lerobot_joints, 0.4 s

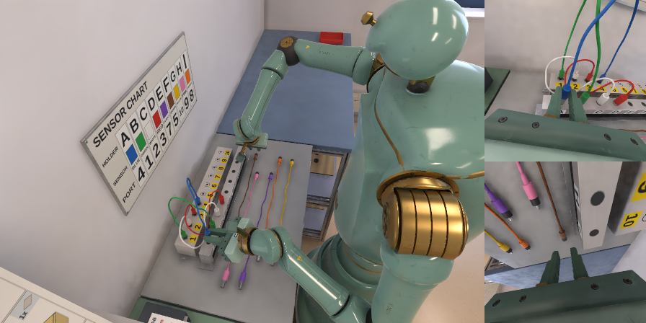R joints 97 28 -122 100 109 -106 21, 451 -244 72, 0 -50 -87, 100 -1 1, 21. L joints -1 16 -17 125 10 -56 34, 489 174 108, 89 -16 -42, -18 -98 0, 14. Torso joints 323. Base. Camera 269 549 836, 20 -67 -72, -97 -24 -5
{"right_j1.pos": 97.4, "right_j2.pos": 28.1, "right_j3.pos": -121.9, "right_j4.pos": 100.0, "right_j5.pos": 109.1, "right_j6.pos": -106.0, "right_j7.pos": 20.6, "right_grip.pos": 19, "left_j1.pos": -1.4, "left_j2.pos": 16.3, "left_j3.pos": -17.5, "left_j4.pos": 125.2, "left_j5.pos": 10.0, "left_j6.pos": -55.9, "left_j7.pos": 33.8, "left_grip.pos": 13, "t1.pos": 322.5, "forward.pos": 0.0, "left.pos": 0.0, "turn_left.pos": 0.0}

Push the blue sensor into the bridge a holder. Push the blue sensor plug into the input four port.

{"right_j1.pos": 95.3, "right_j2.pos": 26.1, "right_j3.pos": -123.2, "right_j4.pos": 97.7, "right_j5.pos": 107.6, "right_j6.pos": -106.3, "right_j7.pos": 21.4, "right_grip.pos": 29, "left_j1.pos": -0.5, "left_j2.pos": 16.2, "left_j3.pos": -17.6, "left_j4.pos": 124.1, "left_j5.pos": 10.1, "left_j6.pos": -55.5, "left_j7.pos": 33.7, "left_grip.pos": 0, "t1.pos": 322.5, "forward.pos": 0.0, "left.pos": 0.0, "turn_left.pos": 0.0}
